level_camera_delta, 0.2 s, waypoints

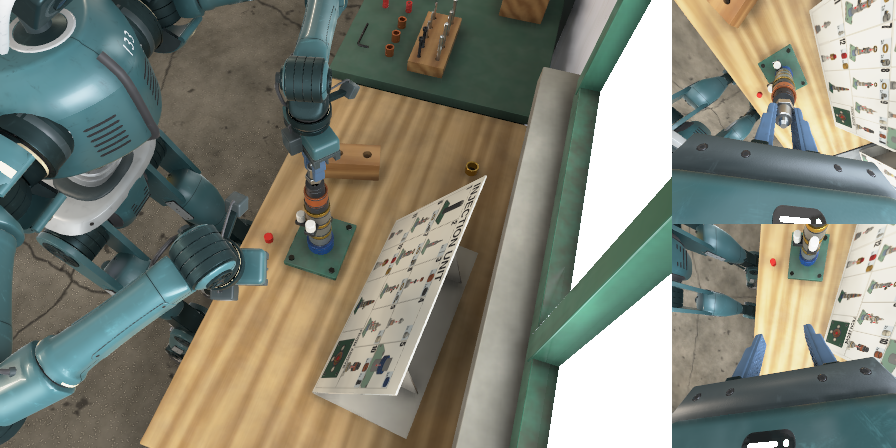R -166 743 355, 1 94 34, 100 0 -2, 54. L -55 747 561, 0 100 0, 48 0 -87, 21. Base. Camera 1032, -2 86 51, 100 2 0

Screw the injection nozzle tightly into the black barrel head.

R499500500500499500500 L500506500500499500480 B499500500
